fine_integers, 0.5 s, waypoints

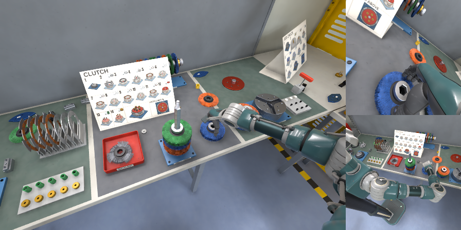R 610 -233 46, -1 -1 -100, 100 9 -1, 79, tips 14 0 124, 21 93 126, 3 93 126, -12 93 122, -27 95 107. Base. Head -3 49. Camera 132 -9 690, 66 -4 -75, -6 -100 0
60959,-23323,4645,-21214,-23168,140,7865,1447,-27,12442,2147,9341,12559,346,9335,12559,-1243,9319,12186,-2746,9522,10686,0,0,0,-595,8485

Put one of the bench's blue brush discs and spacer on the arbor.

60899,-23348,5793,-21153,-23105,-19,9600,1585,-2968,11273,2112,12215,11383,393,12202,11487,-1249,12049,11275,-2801,11686,9252,-5,2,-2,-600,8484
